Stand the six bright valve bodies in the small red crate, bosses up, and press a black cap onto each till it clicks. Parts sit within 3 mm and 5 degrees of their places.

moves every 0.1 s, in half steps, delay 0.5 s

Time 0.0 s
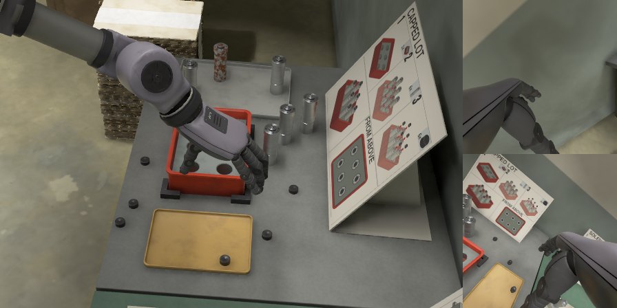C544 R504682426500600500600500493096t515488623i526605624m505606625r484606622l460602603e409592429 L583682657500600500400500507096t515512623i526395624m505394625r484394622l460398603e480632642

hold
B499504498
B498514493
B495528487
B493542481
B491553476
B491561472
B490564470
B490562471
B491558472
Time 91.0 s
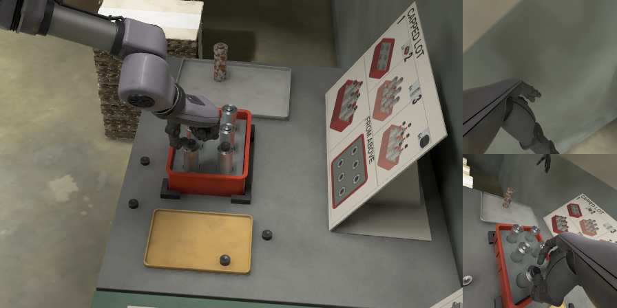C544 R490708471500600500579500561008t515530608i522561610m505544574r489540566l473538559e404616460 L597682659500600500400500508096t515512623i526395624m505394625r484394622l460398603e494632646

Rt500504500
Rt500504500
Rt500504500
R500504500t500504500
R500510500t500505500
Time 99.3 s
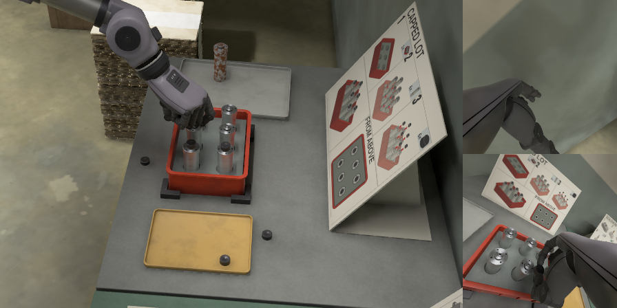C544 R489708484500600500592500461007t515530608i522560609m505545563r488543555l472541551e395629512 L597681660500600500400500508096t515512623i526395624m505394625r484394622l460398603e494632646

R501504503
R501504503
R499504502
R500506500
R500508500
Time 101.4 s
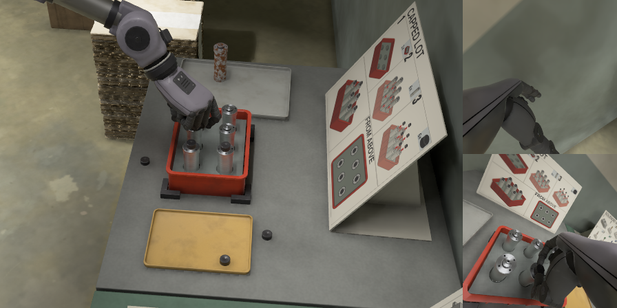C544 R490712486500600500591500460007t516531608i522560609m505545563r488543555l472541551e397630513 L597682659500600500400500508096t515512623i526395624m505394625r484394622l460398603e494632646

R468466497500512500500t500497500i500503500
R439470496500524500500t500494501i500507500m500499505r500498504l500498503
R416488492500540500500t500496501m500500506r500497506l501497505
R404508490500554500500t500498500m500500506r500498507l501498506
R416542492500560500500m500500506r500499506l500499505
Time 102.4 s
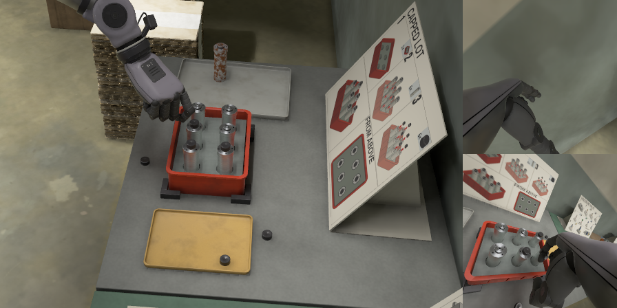C544 R472706484500600500572500431017t515524608i523568610m505544569r489541562l473538556e385619518 L597682659500600500400500509096t515512623i526395624m505394625r484394622l460398603e494631646

R498530499500502500500
hold
hold
hold
R500514500
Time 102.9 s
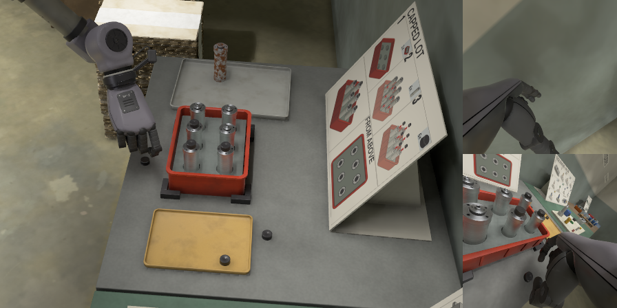C544 R464728484500600500544500410016t515525608i523568610m505543574r489540566l473538559e394627517 L597682659500600500400500508096t515512623i526395624m505394625r484394622l460398603e494632646

R500528500
R500530500
R500524500
hold
hold
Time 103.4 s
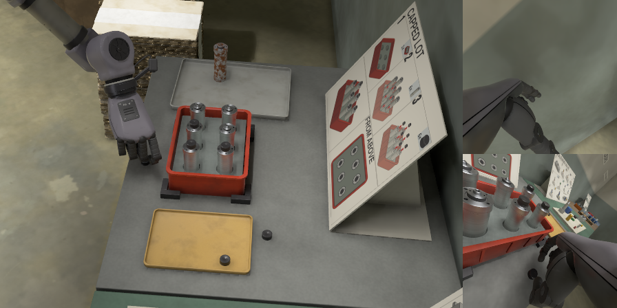C544 R464731484500600500544500410016t515525608i523568610m505543574r489540566l473538559e395628517 L597682659500600500400500509096t515512623i526395624m505394625r484394622l460398603e494632646

R498500499
hold
Rt500501500i500498500
Rt500505500i499495500
hold
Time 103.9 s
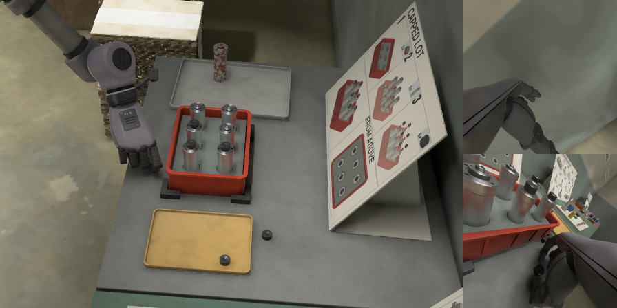C544 R464736484500600500544500410016t515525608i523568610m505543574r489540566l473538559e398630516 L597682659500600500400500508096t515512623i526395624m505394625r484394622l460398603e494632646

Ri499495500
Ri499495500
Ri499495500
Rt500502500i499495500
R500502500t501500500i500499499
Rt501503498i500497497m500500498r500501498l500500498
Rt501505497i499495496m500500497r500500497
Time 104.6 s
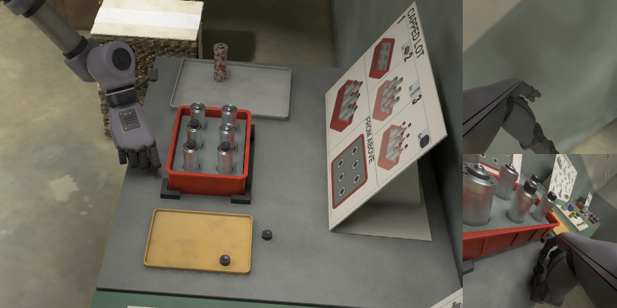C544 R464736484500600500544500410009t515529608i522563610m505544574r489540566l473538559e398630516 L597682659500600500400500508096t515512623i526395624m505394625r484394622l460398603e494632646

Rm500500497l500500497
Rt501507498i500494498m500500497r500500497
R500502500m500500497r500500497l500500498
Rm500500497l500500498
R500504500m500500497r500500497l500500498
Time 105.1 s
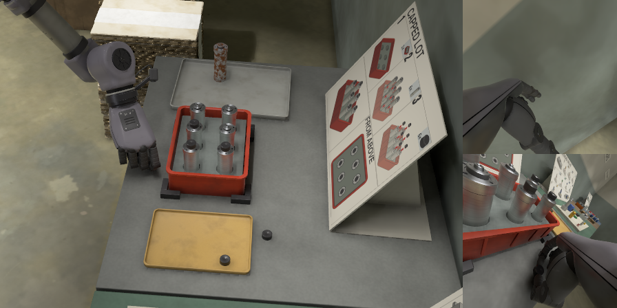C544 R464736484500600500544500410007t515529608i522559609m505544573r489540565l473538558e398630516 L597682659500600500400500508096t515512623i526395624m505394625r484394622l460398603e494632646

hold
R500502500m500500497r500501497l500501498
hold
Rm500500497r500501498l500501498
hold
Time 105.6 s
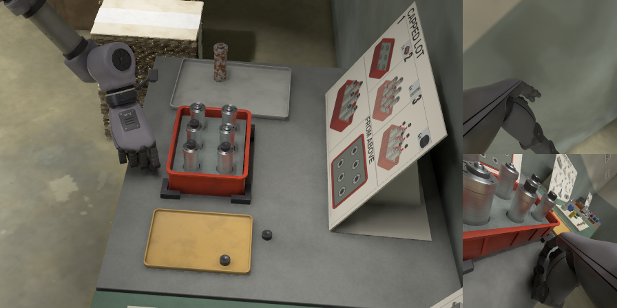C544 R464736484500600500544500410006t515530607i522559609m505544568r489540560l473538555e398630516 L597682659500600500400500508096t515512623i526395624m505394625r484394622l460398603e494632646

R500500500
Rm500501499r500502499l500501499
hold
hold
R499492502
R499478502
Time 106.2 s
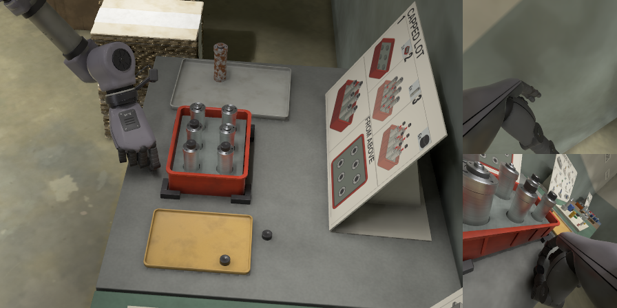C544 R464736484500600500544500410006t515530607i522559609m505544564r488541557l473539552e398630516 L597682659500600500400500508096t515512623i526395624m505394625r484394622l460398603e494632646

R502452501500494500500
R506430502500486500500
R510414507500464500500
R517406512500442500500
R526412515500430500500
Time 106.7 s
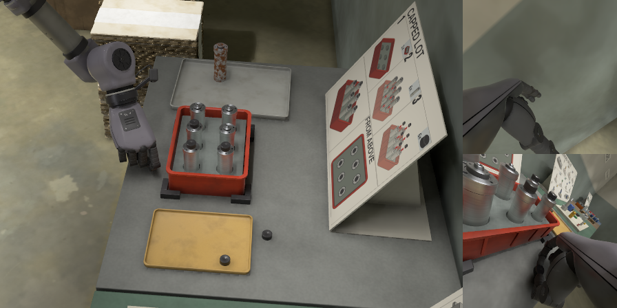C544 R464736484500600500544500410007t515530608i522559609m505545563r488543556l472540551e397630516 L597682659500600500400500508096t515512623i526395624m505394625r484394622l460398603e494632646

R536428522500428500500
R545450526500430500500
R552466531500434500500
R559482536500434500500
R568494544500430500500
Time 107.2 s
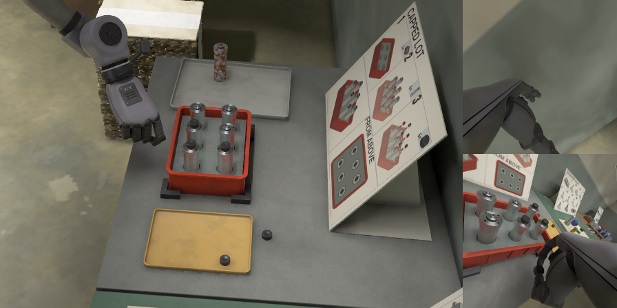C544 R466718485500600501564501423006t515530608i522559609m505545563r488543556l472540551e387621517 L597682659500600500400500509096t515512623i526395624m505394625r484394622l460398603e494631646

R574506547500436500500
R569514543500450500500
R549520532502468501500
R522524516502484501500
R503518503
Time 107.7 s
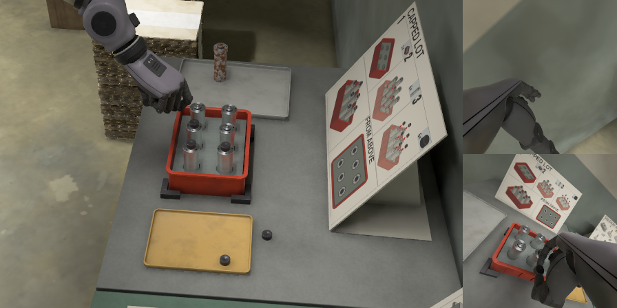C544 R480705493500600500598500479006t515530608i522559609m505545563r488543556l472540551e388622516 L597682659500600500400500508096t515512623i526395624m505394625r484394622l460398603e494632646

hold
R501502498
hold
hold
hold
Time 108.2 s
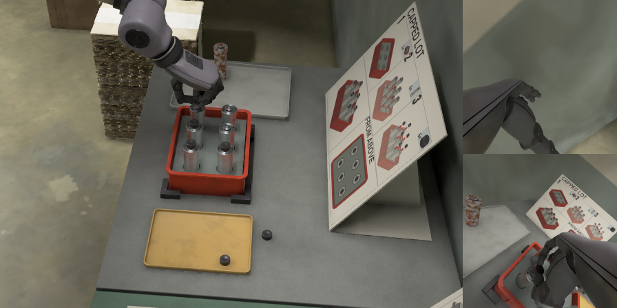C544 R492709501500600500599500511006t515530608i522559609m505545563r488543556l472540551e397629516 L598682659500600500400500508096t515512623i526395624m505394625r484394622l460398603e494632646

R500502500
R500504500
R502504501
R502506501
R500508500
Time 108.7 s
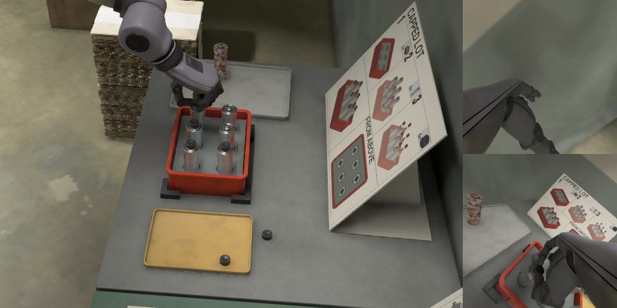C544 R492710500500600500599500511006t515530608i522559609m505545563r488543556l472540551e397630515 L597682659500600500400500508096t515512623i526395624m505394625r484394622l460398603e494632646

R498508499
R498508499
R500510500
hold
hold
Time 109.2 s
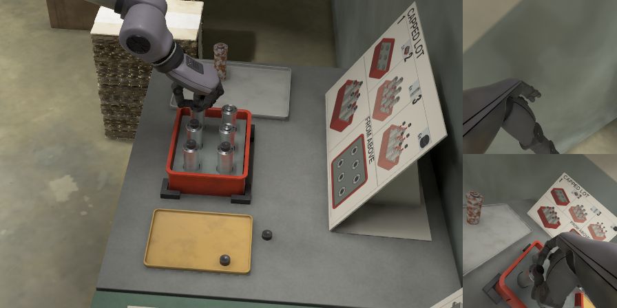C544 R492711500500600500599500511006t515530608i522559609m505545563r488543556l472540551e397630516 L597682659500600500400500508096t515512623i526395624m505394625r484394622l460398603e494632646

R498500499
R498494499
hold
R500496500
hold
hold
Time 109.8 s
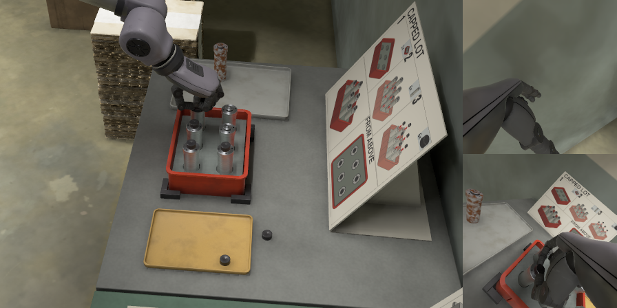C544 R492712500500600500599500511006t515530607i522558609m505545563r488543556l472540551e398630515 L597682659500600500400500508096t515512623i526395624m505394625r484394622l460398603e494632646

R500498500500502500500t501504499i500495498
R500498500500504500500t500501499i500498499
R500498500500506500500t500499500i500501500
R501498498
R501488498500502500500t500499500i500501500
R506476492500502500500i500501500
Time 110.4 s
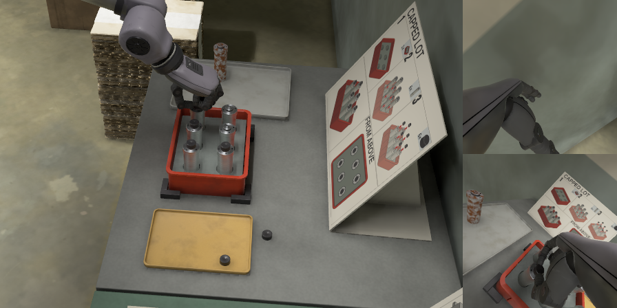C544 R492712500500600500599500511006t515531608i522559610m505545563r488543556l472540551e398630515 L597682659500600500400500508096t515512623i526395624m505394625r484394622l460398603e494632646

R518472468500512500500t500497500i500503500
R532472440500526500500t501494501i501508500m500499505r500498504l500499504
R545480415500546500500t501495500m500498507r500497506l501498505
R549488406498558499500t501498500m500499509r500498507l501498506
R551492407498566499500m500500506r500499506l500499504
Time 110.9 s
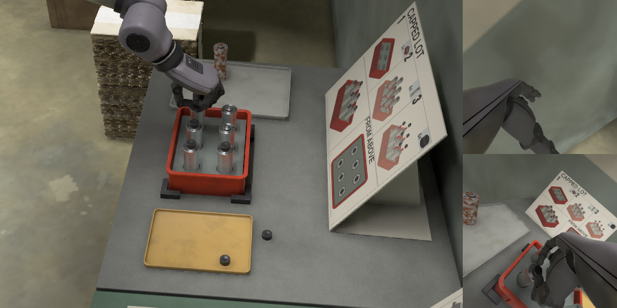C544 R492709500500600500600500507009t515529608i522561610m505545563r488543556l472540551e397630516 L597682659500600500400500508096t515512623i526395624m505394625r484394622l460398603e494632646

R548496414498566499500m500501504r500500504l500500503
R545498419498568499500r500500503l500500502
R545500419497570501500
R545504421497568501500m500500501
R542508422497568501500
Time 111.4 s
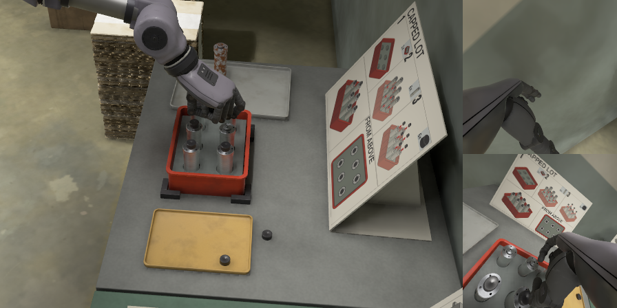C544 R501705482500600501596500473017t516524608i523568610m505543571r489540562l473538557e401632505 L597682659500600500400500508096t515512623i526395624m505394625r484394622l460398603e494632646

R542514422497570501500
R543524420497570501500
R545542421498570499500
R542560422497568501500
R534580441499558502500
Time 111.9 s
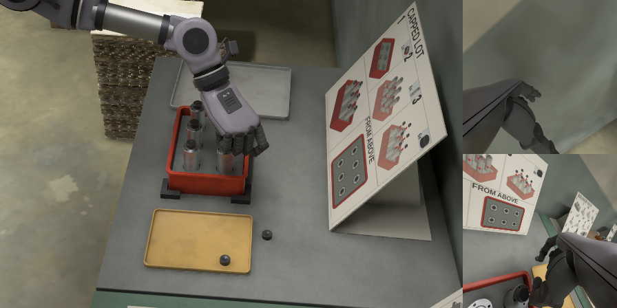C544 R513705459500600501559501420017t516524608i523569610m505544574r489540566l473538559e420640495 L597682659500600500400500508096t515512623i526395624m505394625r484394622l460398603e494632646

R524592458499546502500
R511582481500526500500
R502560494
R497532501
R499512502
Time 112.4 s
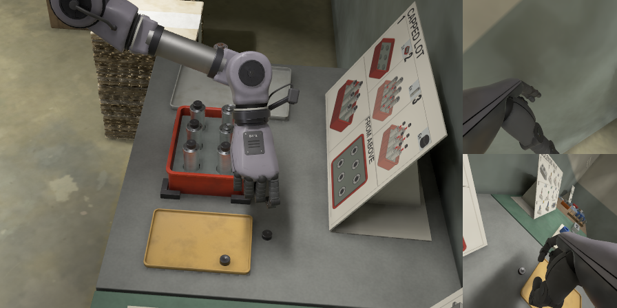C544 R523715440500600500509500400017t516524608i523569610m505544574r489540566l473538559e443643491 L597682659500600500400500508096t515512623i526395624m505394625r484394622l460398603e494632646

hold
hold
R499516502
R500530500
R500532500
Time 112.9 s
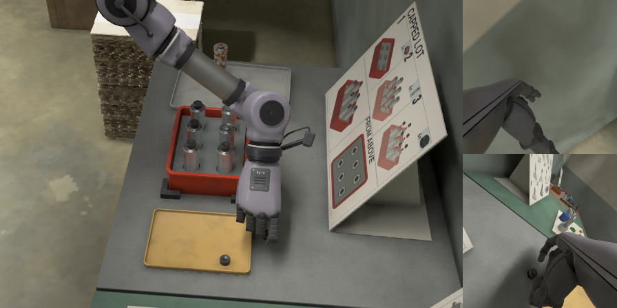C544 R525730436500600500493500400017t516524608i523569610m505544574r489540566l473538559e462641491 L597682659500600500400500508096t515512623i526395624m505394625r484394622l460398603e494632646

R500522500
R499512502
hold
R500502500
hold
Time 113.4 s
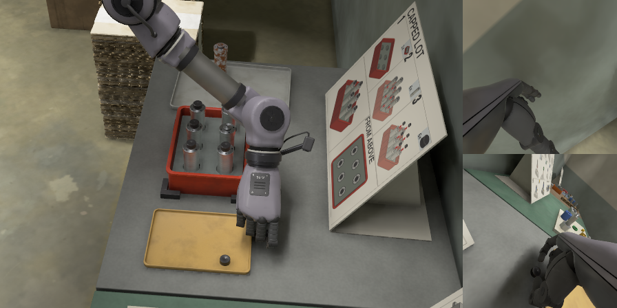C544 R525734436500600500493500400017t516524608i523569610m505544574r489540566l473538559e464641491 L597682659500600500400500508096t515512623i526395624m505394625r484394622l460398603e494632646

hold
R496482498499498502500
R493464495499490502500i500501500
R481456483500470500500
R469462471500448500500
R462476466500436500500
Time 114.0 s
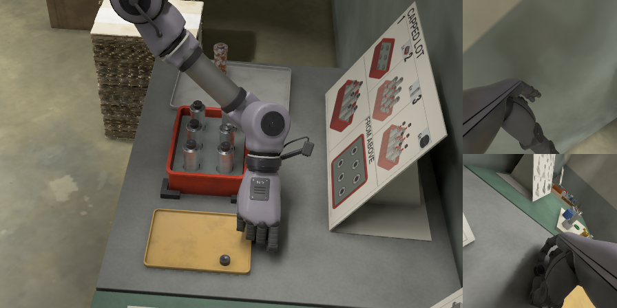C544 R525736436500600500493500400017t516524608i523568610m505544574r489540566l473538559e468640492 L597682659500600500400500508096t515512623i526395624m505394625r484394622l460398603e494632646

R462486466500432500500
R464494467501434498500i500499500
R461498464501432498500
R457502462501434498500
R458504460502438501500
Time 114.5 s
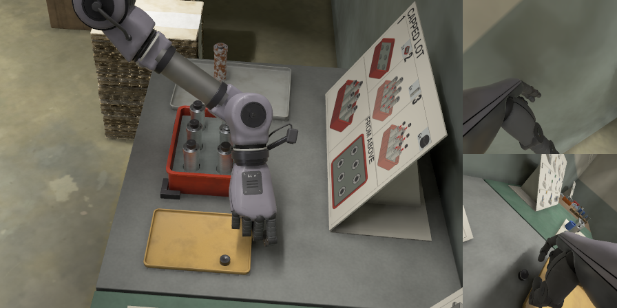C544 R519727432499600500525500403017t516524608i523569610m505544574r489540566l473538559e447642486 L597682659500600500400500509096t515512623i526395624m505394625r484394622l460398603e494631646

R466510468500458500500
R479512478501480498500
R486512492
R495504496500498500500
hold
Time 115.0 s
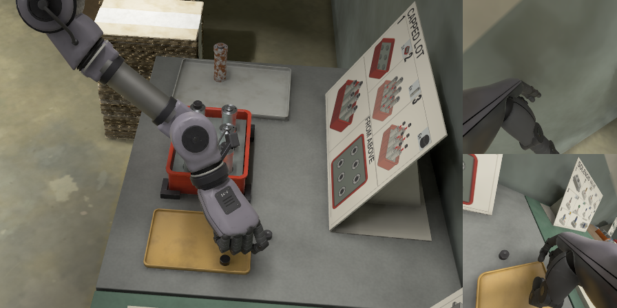C544 R509727423499600500574501433017t516524608i523568610m505544574r489540566l473538559e432636473 L597682659500600500400500509096t515512623i526395624m505394625r484394622l460398603e494631646

hold
R500516500
R500530500
R501532503
R501522503
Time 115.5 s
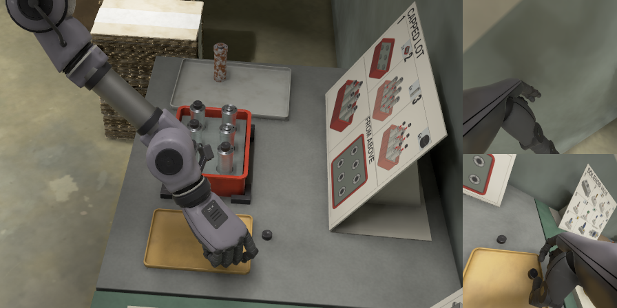C544 R506729420500600500581500441017t516524608i523568610m505544574r489540566l473538559e431634471 L597682659500600500400500508096t515512623i526395624m505394625r484394622l460398603e494632646

R500512500
hold
hold
Ri500501500
Rt500501500i500499500
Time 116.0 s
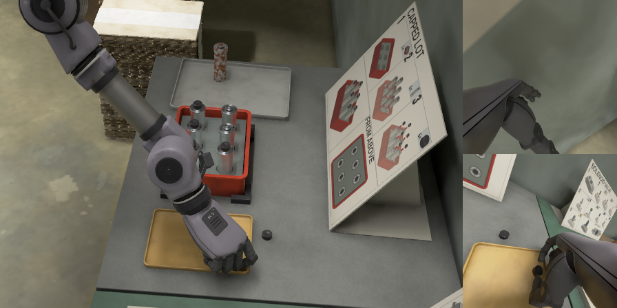C544 R506734420500600500580500441017t516524608i523568610m505544574r489540566l473538559e435636473 L597682659500600500400500508096t515512623i526395624m505394625r484394622l460398603e494632646

Rt500505500i500495500
hold
Ri500495500
Ri500495500
Rt500501500i500495500
Rt500502500i500495500
Rt500500499i500499499
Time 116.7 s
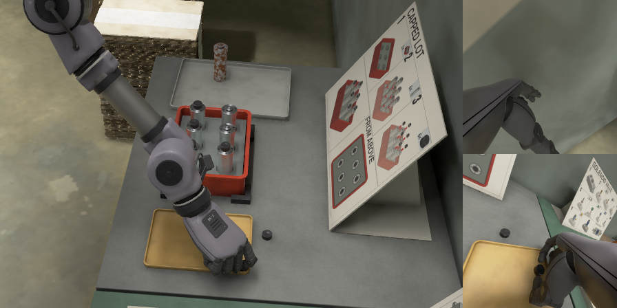C544 R506735420500600500580500441011t516528608i522564609m505544574r489540566l473538559e437636473 L597682659500600500400500508096t515512623i526395624m505394625r484394622l460398603e494632646

R498502499t500503498i500498498m500500498r500500498l500500499
Rt501505498i500496497m500500497r500500497l500500497
R500502500m500500497
Rt501507499i500494498m500500497r500500497
Rm500500497r500500497l500500498
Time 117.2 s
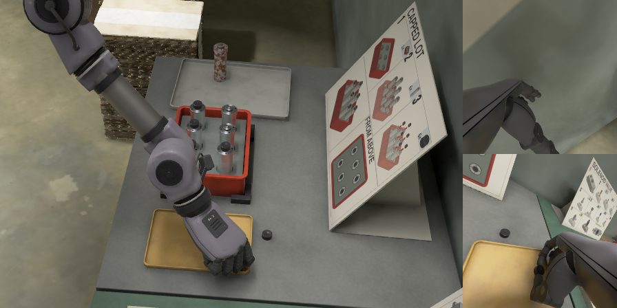C544 R506735420500600500580500441008t516529608i522559610m505544574r489540566l473538559e437636473 L597682659500600500400500508096t515512623i526395624m505394625r484394622l460398603e494632646

R499502502m500500497l500500498
Rt501506498m500500497r500500497l500500498
Ri500494497m500500497l500501498
hold
Rm500500497r500501498l500501498
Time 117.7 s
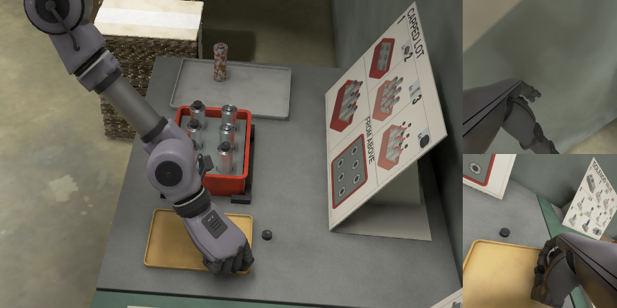C544 R506735420500600500580500441006t515530608i522559609m505544570r489541562l473538556e437636473 L597682659500600500400500508096t515512623i526395624m505394625r484394622l460398603e494632646

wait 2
R500492500m500501498r500501498l500501499
R500480500
R501454503500496500500
R501432509500492500500
R499410528500476500500
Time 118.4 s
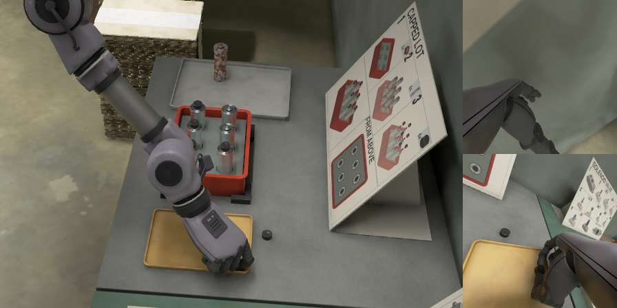C544 R506735420500600500580500441006t515531608i522559609m505544564r488541557l473539552e437637473 L597682659500600500400500508096t515512623i526395624m505394625r484394622l460398603e494632646

R500400550500458500500
R501408579502442501500
R501430600502432501500
R501454616502428501500
R501474620503426499500
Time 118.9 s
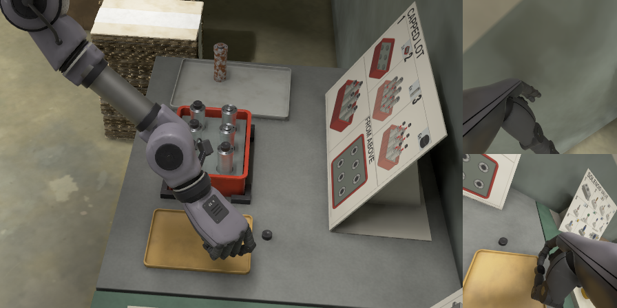C544 R506725421500600499583500444006t515531608i522559609m505545563r488542556l472540551e429633470 L597682659500600500400500509096t515512623i526395624m505394625r484394622l460398603e494632646

R502488623504428500500
R501498624504428502500
R501502629502432501500
R504506623503440499500
R504510608503454499500
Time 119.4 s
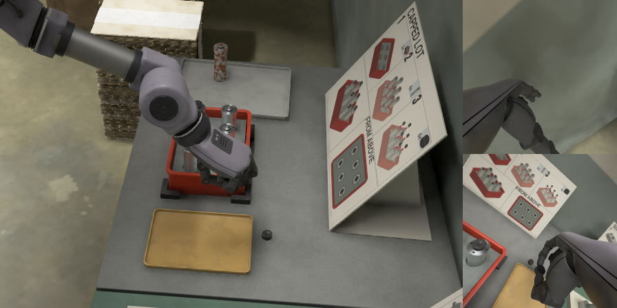C544 R506706444500600498600500494006t515531608i522559609m505545563r488542556l472540551e412622461 L597682659500600500400500509096t515512623i526395624m505394625r484394622l460398603e494631646

R504516587502468501500
R502520551502484501500
R501520522
hold
R500504500502500501500
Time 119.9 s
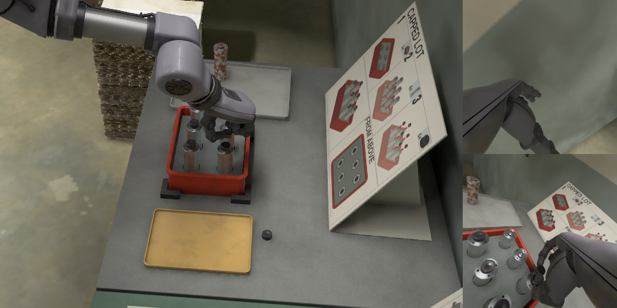C544 R507706476500600499587500550006t515531608i522559609m505545563r488542556l472540551e412628471 L597682659500600500400500508096t515512623i526395624m505394625r484394622l460398603e494632646

hold
hold
hold
R502504501
R502506501
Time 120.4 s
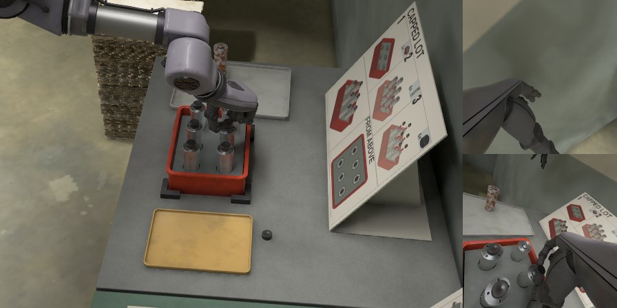C544 R508710485500600500581500559006t515531608i522559609m505545563r488542556l472540551e415634482 L597682659500600500400500508096t515512623i526395624m505394625r484394622l460398603e494632646

R502506501
R500506500
R500508500
R500510500
R500510500
R500510500
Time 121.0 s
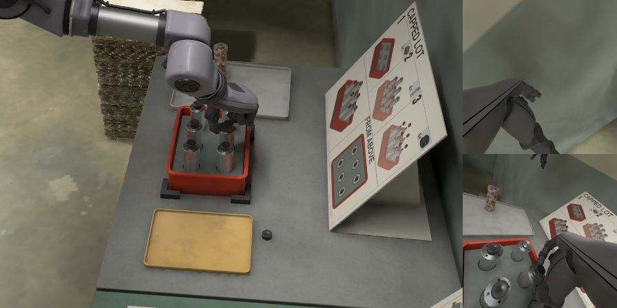C544 R508711485500600500581500559006t515531608i522559609m505545563r488542556l472540551e415634482 L597682659500600500400500508096t515512623i526395624m505394625r484394622l460398603e494632646

hold
hold
R499502502
R499498502
R500496500
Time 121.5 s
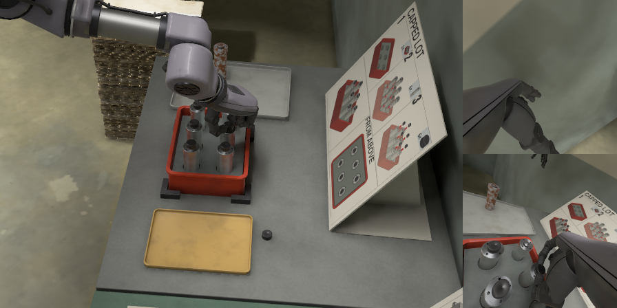C544 R508712485500600500581500559006t515531607i522559608m505545563r488542556l472540551e416635482 L597682659500600500400500508096t515512623i526395624m505394625r484394622l460398603e494631646

hold
hold
R500500500
Rt502505498i500496498r500501500
R500500500500502500500t501502500i500499500r500501500
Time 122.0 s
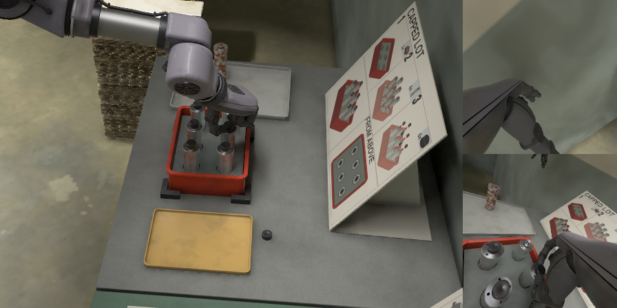C544 R508712485500600500581500559007t515530608i522559608m505545563r488542556l472540551e416635483 L597682659500600500400500508096t515512623i526395624m505394625r484394622l460398603e494632646

R500500500500504500500t500499500i500501500r500499500
R500500500500504500500r500499500
R500498500500504500500t500499500i500501500
R502486496t500499500i500501500
R505474489500506500500t500497500i500503500
R515468465499524502500t500493500i501508500m500499503r500499503l500499502
R521472441499546502500t500496500m500499506r500499505l500499504
R525482432498560499500t500499500m500500507r500500507l501498505
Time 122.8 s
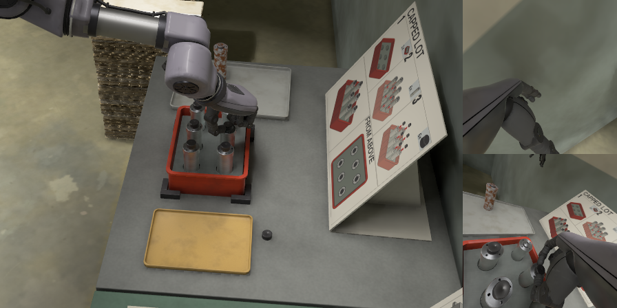C544 R508712485500600500582500557009t515529608i522560609m505545563r488542556l472540551e415635483 L597682659500600500400500508096t515512623i526395624m505394625r484394622l460398603e494632646

R524490434498568499500i500502501m500500506r500499506l500499505
R523496440498572499500m500500506r500499505l500499504
R522498444498570499500l500500503
R521500446498572499500r500500502
R520500448498572499500
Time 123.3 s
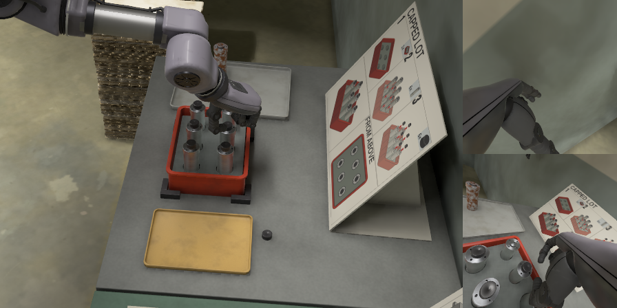C544 R510706479499600500591501542018t515523608i523567609m505544565r488541558l473539553e414632478 L597682659500600500400500508096t515512623i526395624m505394625r484394622l460398603e494632646

R519504450498572499500
R519506450498574499500
R519510450498574499500
R519514451497572501500
R519522451497572501500
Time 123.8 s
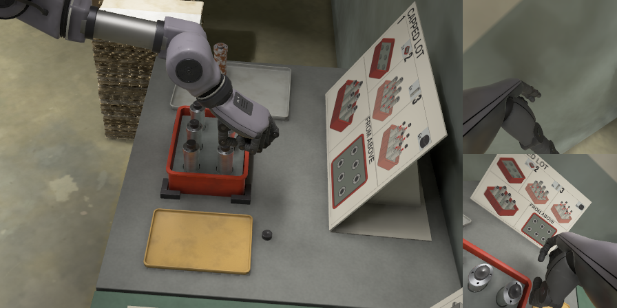C544 R516705461499600501597501476017t515524608i523569610m505544574r489540565l473538559e417635482 L597682659500600500400500508096t515512623i526395624m505394625r484394622l460398603e494632646

R519528451497574501500
R517540455497574501500
R515552461497572501500
R514568467497570501500
R511580474499564502500
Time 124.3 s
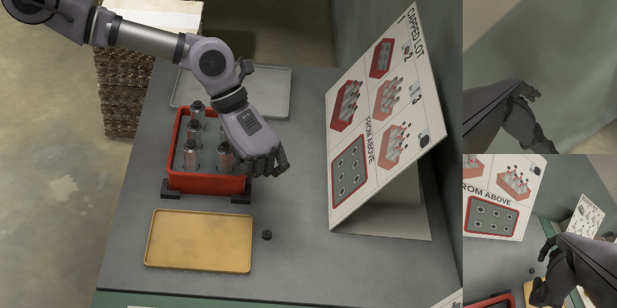C544 R521707448500600501563501423017t515524608i523569610m505544574r489540566l473538559e430640487 L597682659500600500400500508096t515512623i526395624m505394625r484394622l460398603e494632646

R506574487499538502500
R502560496499516502500
R497534501
R500512500
hold
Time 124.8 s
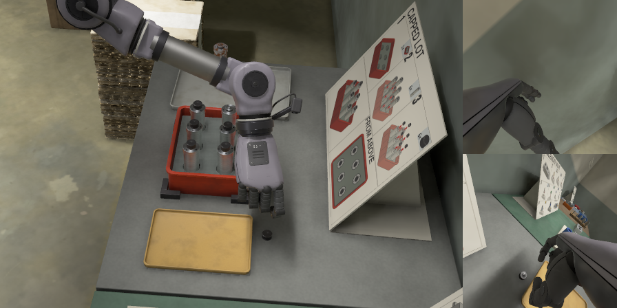C544 R524718438500600500510500401017t515524608i523569610m505544574r489540566l473538559e449643490 L597682659500600500400500508096t515512623i526395624m505394625r484394622l460398603e494632646

hold
R500514500
R500528500
R500530500
R500522500
